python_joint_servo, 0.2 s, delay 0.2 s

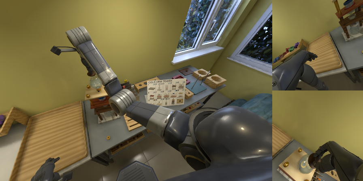R joints -25 79 3 51 -16 -95 15, 660 10 540, -1 0 -100, 100 3 -1, 10, tips 15 34 125, 24 58 126, 6 59 125, -10 42 56, -22 42 51. L joints 69 -40 -16 134 21 -62 -48, 297 295 255, 12 3 -99, -95 -28 -13, 96, tips 15 12 123, 21 -106 124, 4 -106 125, -13 -107 122, -28 -104 102. Torso joints 757. Base. Head -26 46. Camera 107 -35 859, 63 -30 -72, -44 -90 0
right.servo_j([-0.432, 1.384, 0.055, 0.888, -0.272, -1.664, 0.268])
right.gripper.move(0.010)
right.move_thumb(0.015, 0.034, 0.125)
right.move_index(0.024, 0.058, 0.126)
right.move_middle(0.006, 0.059, 0.125)
right.move_ring(-0.010, 0.042, 0.056)
right.move_little(-0.022, 0.042, 0.051)
left.servo_j([1.209, -0.704, -0.278, 2.342, 0.373, -1.089, -0.837])
left.gripper.move(0.096)
left.move_thumb(0.015, 0.012, 0.123)
left.move_index(0.021, -0.106, 0.124)
left.move_middle(0.004, -0.106, 0.125)
left.move_ring(-0.013, -0.107, 0.122)
left.move_little(-0.028, -0.104, 0.102)
torso.move(0.757)
base.move(0.000, 0.000, 0.000)
head.move(-0.450, 0.798)

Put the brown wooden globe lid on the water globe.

right.servo_j([-0.431, 1.368, 0.054, 0.901, -0.273, -1.651, 0.270])
right.gripper.move(0.000)
right.move_thumb(0.017, 0.046, 0.121)
right.move_index(0.022, 0.050, 0.123)
right.move_middle(0.006, 0.055, 0.123)
right.move_ring(-0.011, 0.043, 0.056)
right.move_little(-0.021, 0.041, 0.052)
left.servo_j([1.210, -0.703, -0.279, 2.341, 0.372, -1.089, -0.836])
